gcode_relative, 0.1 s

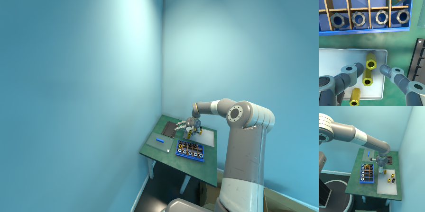R 669 120 882, 0 5 -100, 5 100 5, 30, tips 0 -27 176, 30 124 157, 0 25 178, -30 125 157. Base. Camera 22 184 1638, 75 25 -62, 32 -95 0

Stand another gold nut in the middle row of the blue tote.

G91 G1 X1.2 Y0.2 Z-7.4 A0.0 B0.1 C-0.9 S29.5
